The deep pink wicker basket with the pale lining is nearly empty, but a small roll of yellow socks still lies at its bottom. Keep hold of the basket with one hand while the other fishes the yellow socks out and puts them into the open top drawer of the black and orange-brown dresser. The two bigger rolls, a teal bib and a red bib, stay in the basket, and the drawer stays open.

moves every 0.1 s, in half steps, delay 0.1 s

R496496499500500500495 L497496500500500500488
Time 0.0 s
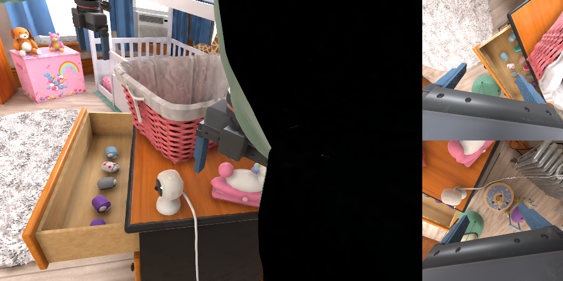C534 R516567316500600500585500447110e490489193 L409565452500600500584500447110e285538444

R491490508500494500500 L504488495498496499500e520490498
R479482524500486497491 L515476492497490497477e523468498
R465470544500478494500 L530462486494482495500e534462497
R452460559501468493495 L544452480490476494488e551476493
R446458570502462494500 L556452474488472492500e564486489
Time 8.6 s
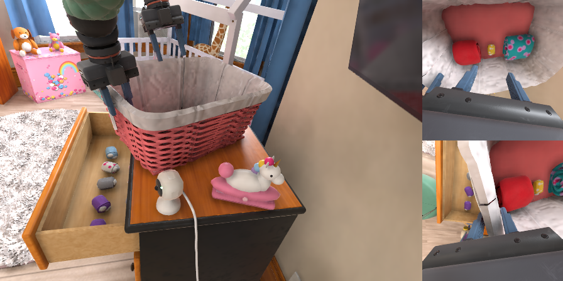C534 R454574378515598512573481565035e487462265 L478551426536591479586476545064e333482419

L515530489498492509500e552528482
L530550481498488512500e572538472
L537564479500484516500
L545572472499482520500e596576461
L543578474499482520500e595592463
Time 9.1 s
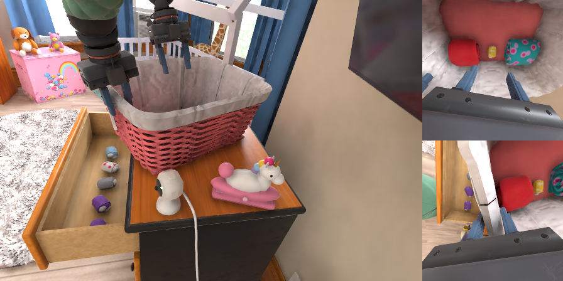C534 R454574378515598512573481565035e487462266 L485563422528594481583486554064e348489412

L541582474497482519500
L538584474497482519500
R497496500 L529580478500488513500e572596459
L520574480500494506500e551594475
L509558487e534572482
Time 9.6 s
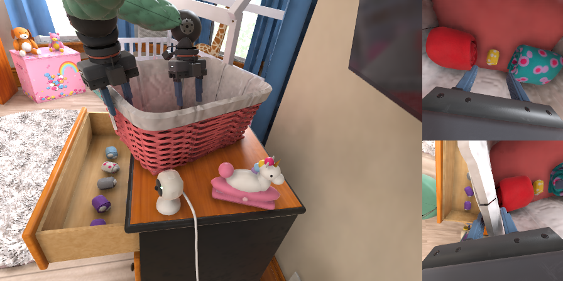C534 R454574378515598512573481565035e486462266 L496586416515597482576500565064e364508404

L505538491
L501516496
hold
L496496499
hold
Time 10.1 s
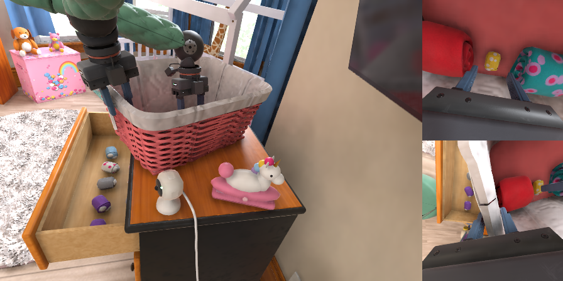C534 R454574378515598512573481565035e486462266 L498594414515597482576500565064e366512404

L497500497
L500516494
L503538490500502500500
L506558487
L506566484
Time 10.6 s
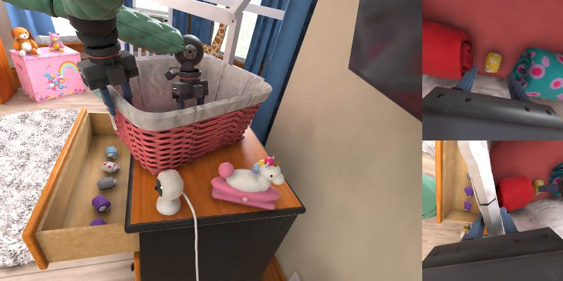C534 R454574378515598512573481565035e486462266 L499600413515597482576500565064e368518403

L506554487501500498500e528556474
L503538490e528544474
L500516494
hold
hold
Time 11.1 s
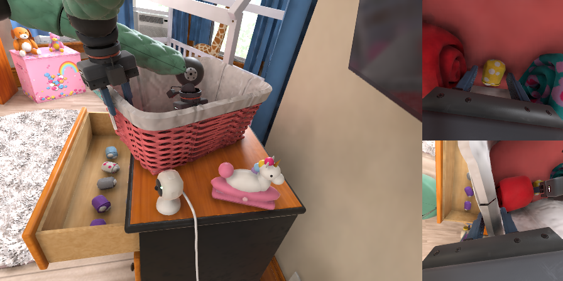C534 R454574378515598512573481565035e486461266 L500611410515597482576500565064e370523401

L497496500500500500460
L497496500500500500460
L496496499500500500460
L496496499500500500480
hold
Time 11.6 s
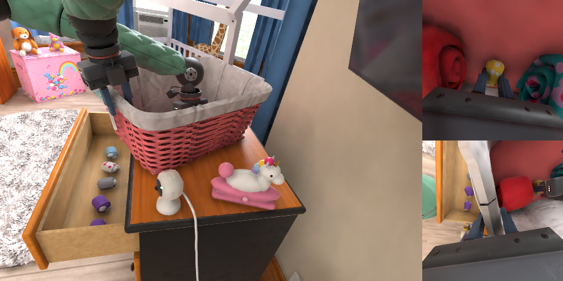C534 R454574378515598512573481565035e486462266 L500611410515597482576500565021e370523401

hold
L496492499
L493474502500500500496
L491454508
L488444511
L488448508
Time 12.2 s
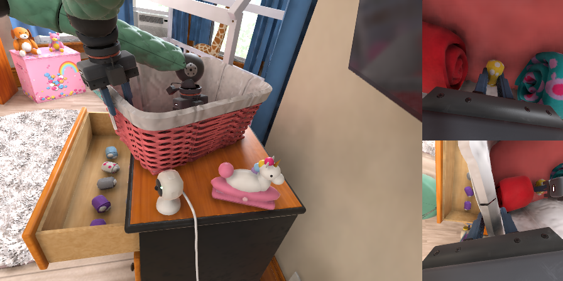C534 R454574378515598512573481565035e486461266 L499605411515597482576500565019e368519403

L492470503
L496488499
hold
hold
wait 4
L493474505e512508486
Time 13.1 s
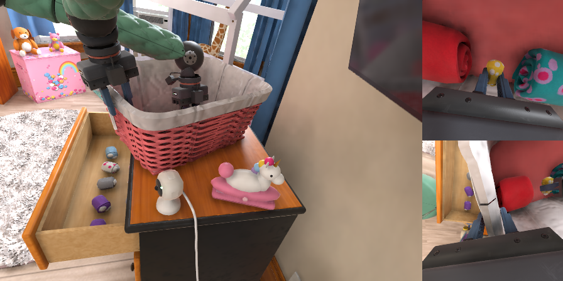C534 R454574378515598512573481565035e486462266 L499600412515597482576500565019e367517403

L489450509e508490488
L485420514
L481404516
L480394517e495470496
L479390519500502500500e497466492
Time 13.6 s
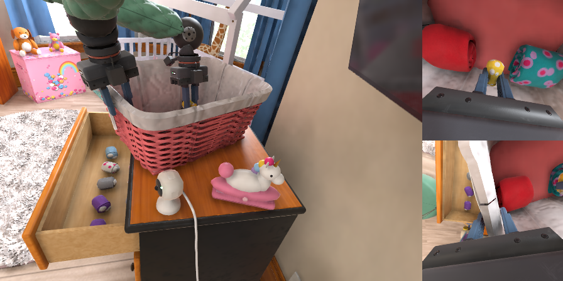C534 R454574378515598512573481565035e486462266 L496583416515597482576500565019e363508405

L479390519500512500500e505476488
L479396516500524500500e510490485
L470400517500534500500e510492488
L456408520499538502500e500490494
L432426524497538500500e479486516
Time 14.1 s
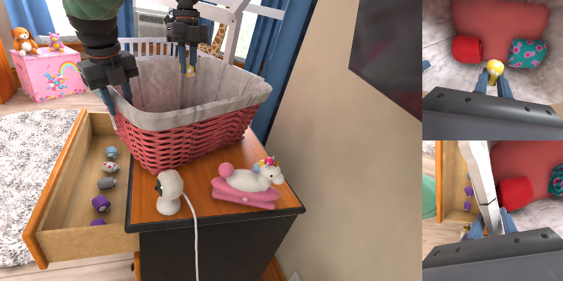C534 R454574378515598512573481565035e486462266 L490556421511597479587500549019e359495405

L411448524497538500500
L398468524500538500500
R499496502503500500500 L395480524500538500500e438496545
R508496509 L397490522499538502500e438502542
R519496521 L392494521499538502500e437506543
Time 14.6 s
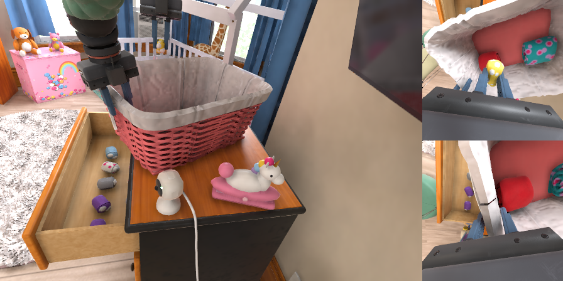C534 R455574378515598512573481565035e487462266 L463545428503597476599500512019e336486419

R530496533 L392498521499538502500e434508541
R536496541501500498500 L391502523499538502500e433510538
R537496542501498498500 L392504521499538502500e436512535
R537496540 L392510521499540502500e433516532
R529496530 L397520519499538502500e440522530
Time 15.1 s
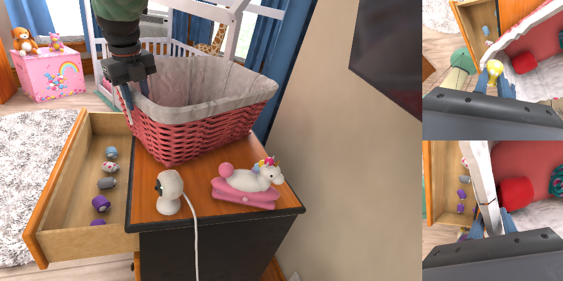C534 R464574389514598512572481567035e487465271 L435546433494597476597500476019e312484429

R520496523 L398530521499538502500e440528530
R509496511 L407544520499538502500e447534528
R502496504 L413558518499538502500e457542526
L427572514499538502500e471548522
L443582512499538502500e483552520
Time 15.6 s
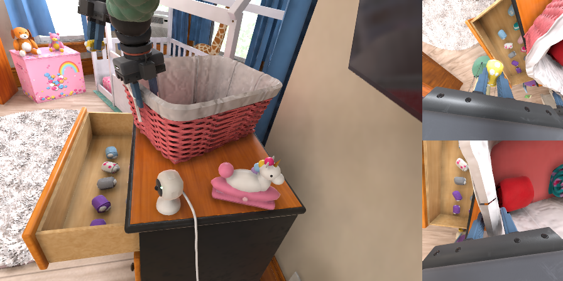C534 R467574392514598512572482566035e488466273 L413558438486597478585501447019e297489435

L458594509499538502500e500560518
L471598507499538502500e511560515
L485600503500538500500e522560511
L493602502500538500500e532564509
L494604500500538500500e533566507
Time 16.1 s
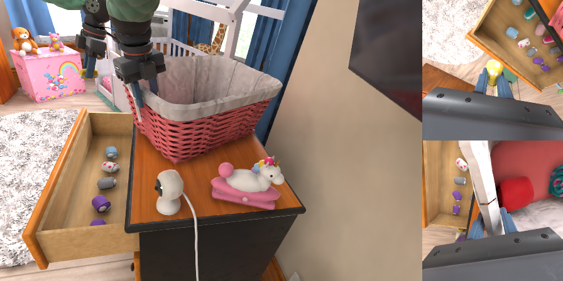C534 R467574392514598512572481567035e488466273 L406587440478596485558501419019e294504440

L496602502500540500500e533562505
L496598502500538500500e534562503
L496598502500536500500e536562501
L497604500500532500500e534566500
L499602502501524498500e533566499
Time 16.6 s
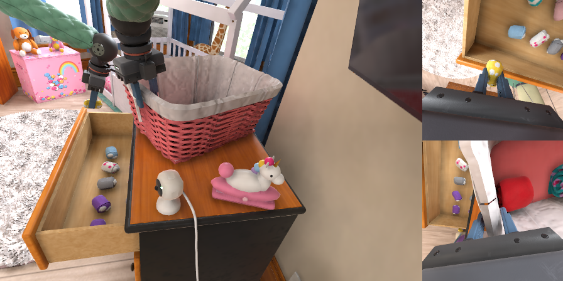C534 R467574392514598512572481567035e487466273 L405615441473596492527500404019e300518441

L497604500501512498500e531570498
L496606499e529574496
L498604499e532570493
Re501512514 L498598499e532568490
L498576499e525562492
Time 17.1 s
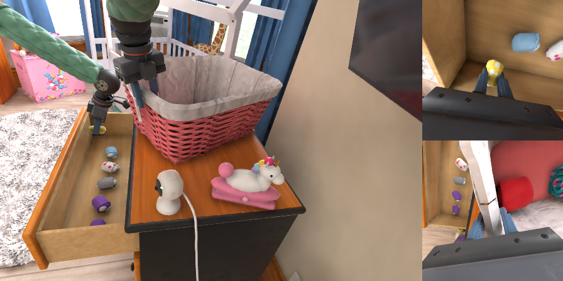C534 R467574392514598513572481567035e487466272 L405643441473596494522500402019e306534440

L497554500e522548493
L497540500e522540493
L498530499e519532493
L498518499e514522493
Le512518495
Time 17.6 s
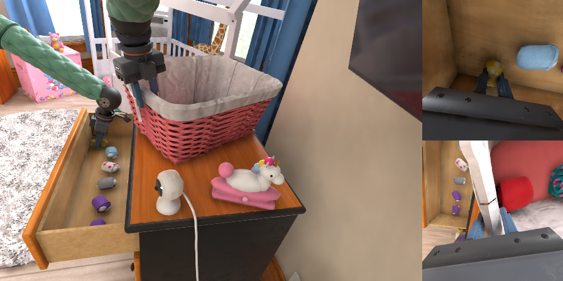C534 R467574392514598513572481567035e487466272 L405655441473596494522500402019e308540440

hold
hold
hold
hold
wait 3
L498496499500502500532
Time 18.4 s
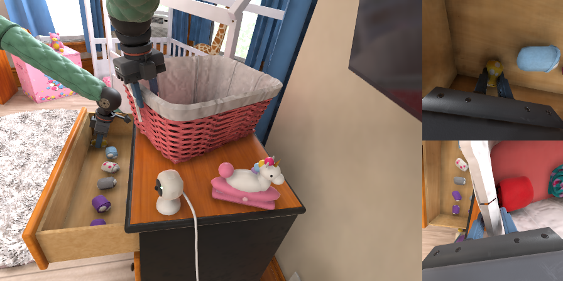C534 R467574392514598513572481567035e488466273 L405655441473596494522500402019e308540439

hold
hold
hold
hold
hold
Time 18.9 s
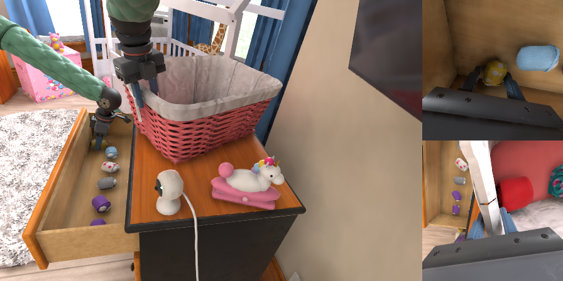C534 R467574392514598513572481567035e488466273 L405655441473596495521500402051e308540439

R498496499501500498540 L497492500
R498496499501500498540 L497476500
R497496500503500500540 L498454499
R496496499503500500530 L497428497e499470502
Re501512517 L497408497e495458503
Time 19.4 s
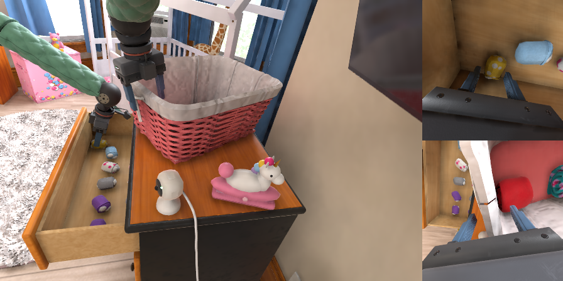C534 R467574392514598514572480567091e488465272 L405646441473596495521500402051e306535440

Re501514514 L496392499e489450504
R497494497 L490392497e485454503
R496476499 L486380498e480442502
R491460495 L475388495e475450502
R487440491 L468396494e469458502
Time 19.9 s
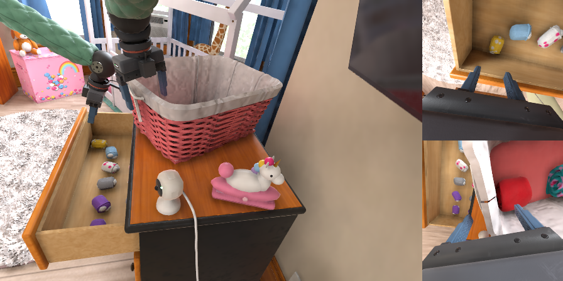C534 R467570391514598514572480566092e487465270 L402617440473596495521501402051e298518442

R480426486 L468406494e470460501
R471424475 L471428494e479472500
R463430466 L480454493e490486499
R456446460 L490478497
R454464458 L497492500
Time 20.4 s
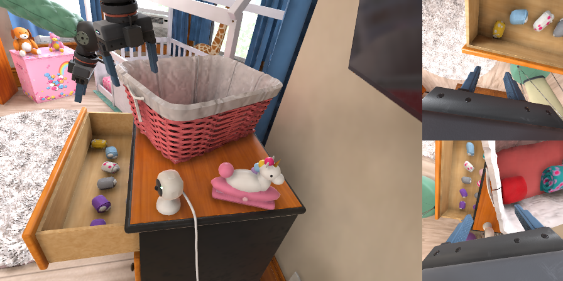C534 R459552384515598514572480566092e484457260 L396601439473596495521501402051e290509442

R462478468
R473484479
R485490490
hold
hold
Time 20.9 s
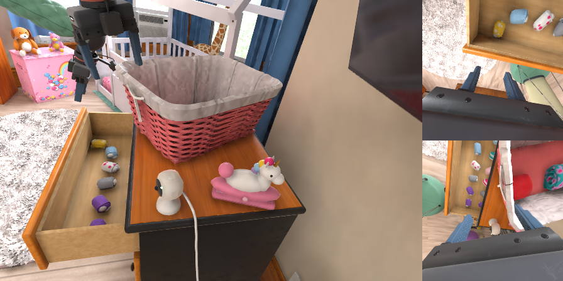C534 R453549379515598514572480566092e483455257 L397601439473596495521500402051e290509442

hold
L496496499
hold
hold
hold
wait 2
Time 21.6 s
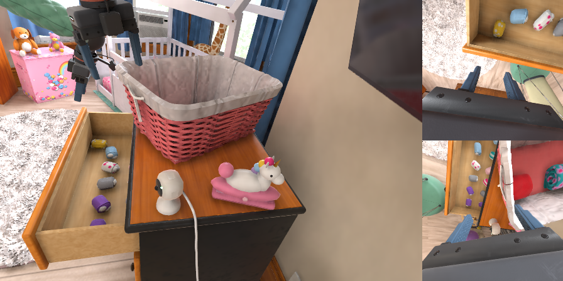C534 R453549379515598514572480566092e483455257 L396601439473596495521500402051e290509442

hold
hold
hold
hold
hold
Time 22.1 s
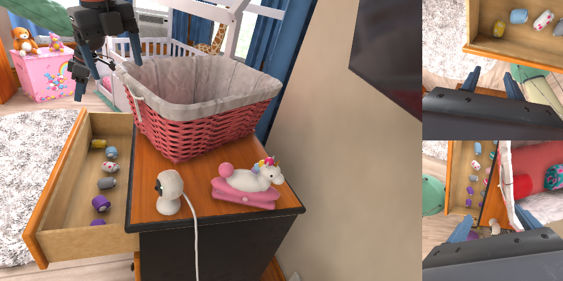C534 R453549379514598514572480566092e483455257 L396601439473596495521500402051e290509442

done
